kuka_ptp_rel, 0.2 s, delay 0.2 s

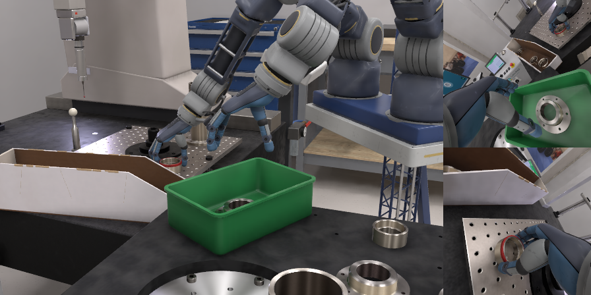R joints -29 58 -36 113 148 24 -116, 734 -141 51, 0 0 -100, 97 -22 0, 51, tips 13 8 105, 17 71 105, 3 71 105, -10 66 102. L joints 18 33 -7 106 65 39 -110, 708 251 214, 0 0 -100, -82 57 0, 81, tips 13 8 104, 18 -87 105, 3 -87 106, -11 -88 102. Torso joints 515. Camera 1032 1000 481, -34 -89 -32, -93 36 -1

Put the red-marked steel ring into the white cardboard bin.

R: GRIP(35.7)
L: PTP_REL {A1 -0.05, A2 -0.12, A3 -0.07, A4 -0.10, A5 -0.22, A6 0.13, A7 0.29}
